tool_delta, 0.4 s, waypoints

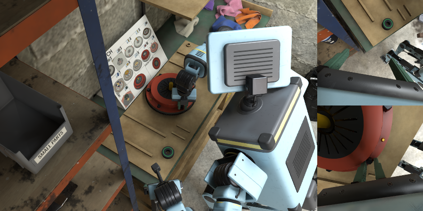R 117 1166 804, 0 100 0, 100 0 -5, 21. L 11 1083 381, -9 88 47, 98 0 19, 110. Base. Camera 1237, 0 82 57, 100 0 0

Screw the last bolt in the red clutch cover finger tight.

R501503499500500462500 L500500500 B500500500
